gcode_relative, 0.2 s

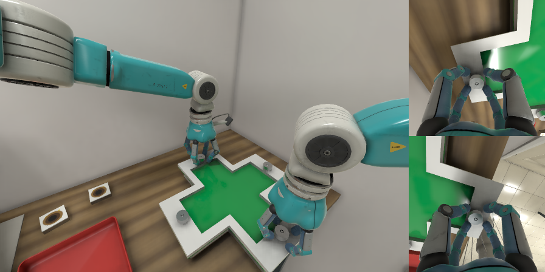R 384 -41 70, 0 0 -100, -88 -48 0, 36, tips 0 -25 123, 24 0 123, 0 25 123, -24 0 123. L 540 193 70, 0 0 -100, -2 -100 0, 36, tips 0 25 123, 25 0 124, 0 -24 123, -25 0 123. Base. Head 22 31. Camera 160 33 397, 79 31 -52, 37 -93 0

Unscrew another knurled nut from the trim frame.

T1 G91 G1 X0.0 Y-0.4 Z0.2 A-0.4 B-0.2 C-23.0 S36.0
T2 G91 G1 X0.0 Y-0.5 Z0.0 A0.0 B0.0 C-22.3 S35.5
